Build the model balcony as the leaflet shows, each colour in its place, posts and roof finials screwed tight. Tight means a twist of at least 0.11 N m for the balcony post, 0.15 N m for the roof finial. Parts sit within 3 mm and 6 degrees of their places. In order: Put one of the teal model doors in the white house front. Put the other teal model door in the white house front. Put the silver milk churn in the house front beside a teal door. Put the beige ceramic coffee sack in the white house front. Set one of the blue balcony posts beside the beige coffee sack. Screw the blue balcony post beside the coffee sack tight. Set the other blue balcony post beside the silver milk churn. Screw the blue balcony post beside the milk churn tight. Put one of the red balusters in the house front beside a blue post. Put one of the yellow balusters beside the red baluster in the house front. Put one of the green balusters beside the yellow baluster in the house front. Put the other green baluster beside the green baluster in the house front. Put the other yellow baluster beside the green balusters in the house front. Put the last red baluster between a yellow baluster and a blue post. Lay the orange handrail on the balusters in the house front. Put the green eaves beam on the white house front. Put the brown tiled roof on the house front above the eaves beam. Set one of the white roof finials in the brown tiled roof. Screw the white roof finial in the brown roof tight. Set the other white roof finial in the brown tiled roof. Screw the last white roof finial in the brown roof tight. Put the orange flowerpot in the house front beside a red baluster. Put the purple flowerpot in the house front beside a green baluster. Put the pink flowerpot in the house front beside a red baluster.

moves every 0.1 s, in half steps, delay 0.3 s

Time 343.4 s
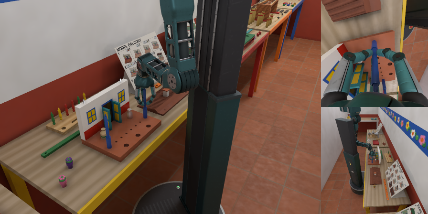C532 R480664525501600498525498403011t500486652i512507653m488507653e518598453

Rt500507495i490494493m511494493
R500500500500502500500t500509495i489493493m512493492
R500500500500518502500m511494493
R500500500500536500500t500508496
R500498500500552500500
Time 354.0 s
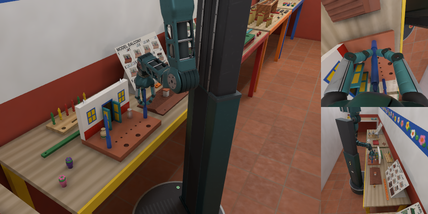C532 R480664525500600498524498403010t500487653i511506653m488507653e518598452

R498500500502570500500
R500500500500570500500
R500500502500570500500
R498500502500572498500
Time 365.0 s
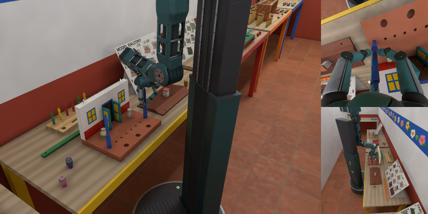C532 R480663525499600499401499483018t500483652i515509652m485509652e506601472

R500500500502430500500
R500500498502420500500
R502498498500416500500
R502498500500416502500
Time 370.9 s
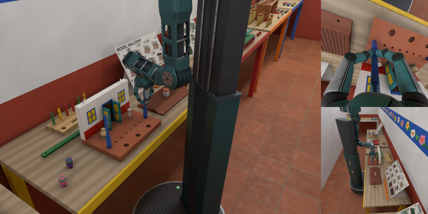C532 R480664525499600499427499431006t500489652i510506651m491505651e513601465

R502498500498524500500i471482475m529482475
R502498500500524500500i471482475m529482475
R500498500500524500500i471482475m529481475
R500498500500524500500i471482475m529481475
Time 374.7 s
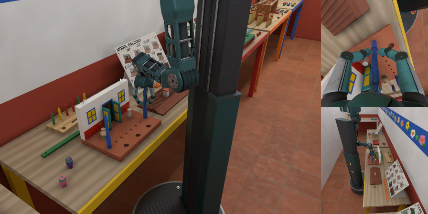C532 R480664525501600498500498400020t500482652i516509652m484509652e518599455

hold
Rt500503500i499499500m502499500
Rt500505500i497498500m504498500
Rt500505500
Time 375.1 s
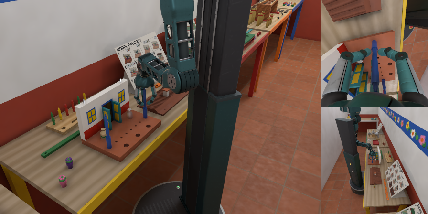C532 R480664525500600499525499403020t500482652i516509652m484509652e517598452

Rt500505500i497498500m504498500
Rt500505500i497498500m504498500
Rt500500499i497498500m500500501
Rt500499500i496498501
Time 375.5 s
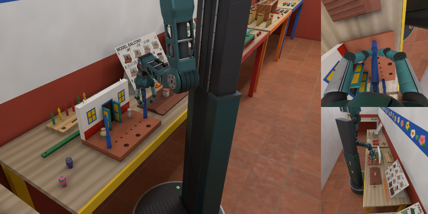C532 R480664525500600499525499403014t500486652i514508652m487508652e517598452

Rt500506497i495497497m507496496
Rt500517492i483490489m519489488
Rt500522488i477487482m526485482
Ri478487484
R500498498m524486483
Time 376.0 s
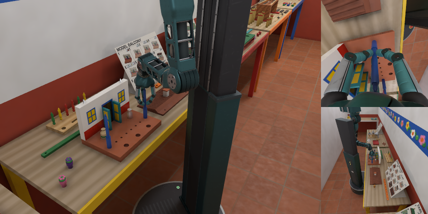C532 R480664525500600498525498403009t500488652i511506652m488507653e517598452

Rt500519489
Rt500520488i477487483m525486482
R500498498500510500500t500523486i474485480m528484479
R500498498500520500500t500525484i472484477m531483475
R500496498500524500500t500527483i470483475m532482474
R500496500500524500500
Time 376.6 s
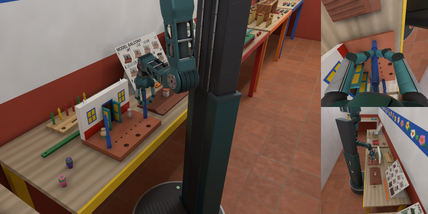C532 R480664525500600499525499403006t500490652i510506652m489506652e518598452

R500496500500524500500
R500496498500524500500t500524484i473485478m530484476
R500496498500524500500t500519489i479488485m524487484
R500498498500524500500t500521488i477487483m525486482
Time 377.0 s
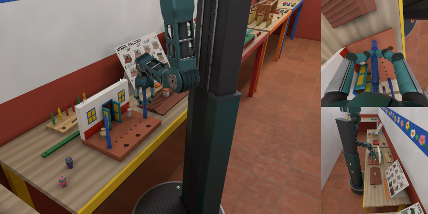C532 R480664525500600498509498400006t500490652i510506651m489506652e518598454

R500498498500526498500t500523485i474486480m528485478
R500496498500526498500t500522486i475486481m527485479
R500498498500524500500t500523485i474486480m528485478
R500498498500524500500t500526483i472484477m531483475
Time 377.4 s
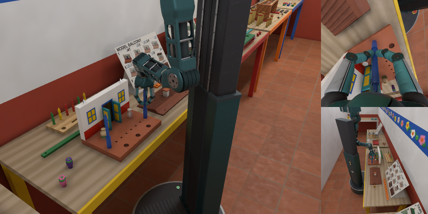C532 R480664525499600499491499400006t500490652i510506652m489506652e518599456

R500498498500524500500t500524484i473485478m530484476
R498498498500524500500t500525483i472484477m531484475
R498498498500524500500t500524484i473485479m530484477
R498498498498524500500t500526483i472485477m531484475
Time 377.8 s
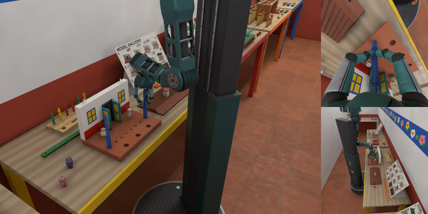C532 R480664525500600499472499404006t500490652i510506651m489506652e518599458

R498498498498524500500t500527482i471484475m532483473
R498498498500524500500i471484476m532483474
R498498498500524500500i471484476m532483473
R498498500500524500500i471484476m532483473
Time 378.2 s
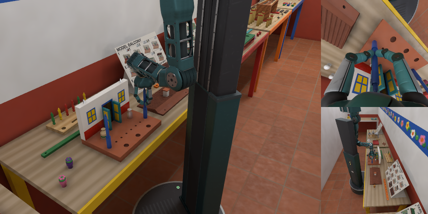C532 R480664525499600499457499410006t500490652i510506651m489506652e516600461

R498498500500524500500i471484476m532483474
R498496500500524500500i471484476m533483474
R498498500498524500500i471484476m533483473
R498498500498524500500i471484476m533483473
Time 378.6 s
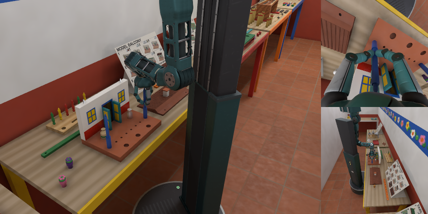C532 R481664525499600499439499421006t500490652i510506651m489506652e514600463

R498498500500524500500i471484476m533484474
R498498500500524500500i471484476m533484474
R498498500500524500500i471484476m533484473
R498498500500524500500i471484477m533484474
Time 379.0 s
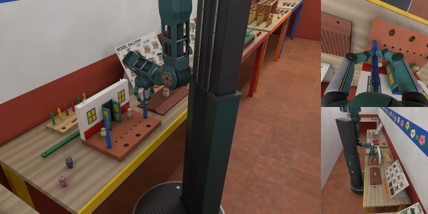C532 R481664525499600499426498433006t500490652i510506651m489506652e512601465

R498496498500524500500i471484477m533484474
R498498498498524500500i471485477m533484474
R498498500498524500500i471485477m533484474
R498498498500524500500i471485477m533484474
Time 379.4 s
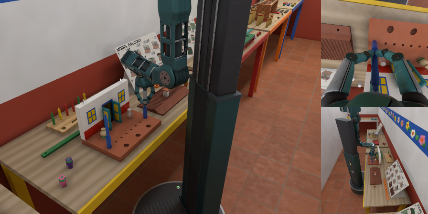C532 R481664525499600500415499448006t500490652i510506651m489506652e510601467

R498498498500524500500i471485477m533484474
R498498500500524500500i471485477m533484474
R498498500498524500500i471485477m533484474
R498498500498522500500i471485477m533484474
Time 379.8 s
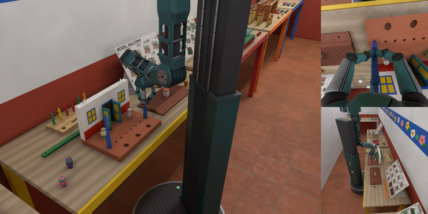C532 R481664525499600500407499462006t500490652i510506651m489506652e508601470

R498498500500514500500i471485477m533484474
Ri471485477m533485474
Ri471485477m533485474
Ri471485477m533485474
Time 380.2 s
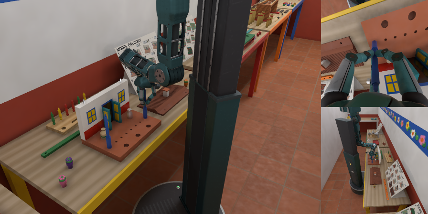C532 R481664525499600500402499480006t500490652i510506651m489506652e506601472

Rt500521487i477488484m526488482
Rt500507496i492496495m510496495
Rt500499500i501500500m499500500
Rt500499500
Rt500499500i501501500m499501500
Rt500499499i501501499m498501499
Rt500495499i504502499m496502499
Rt500494499i504503500m496502500
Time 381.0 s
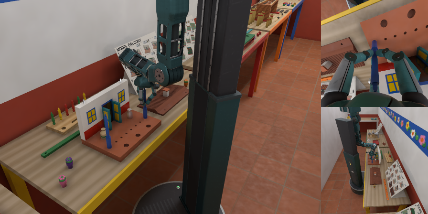C532 R480664525499600500401499484010t500487653i512507652m488507653e506601472

Rt500495500
Rt500498501i501501501
R500500498500496500500
R500500500500478500500
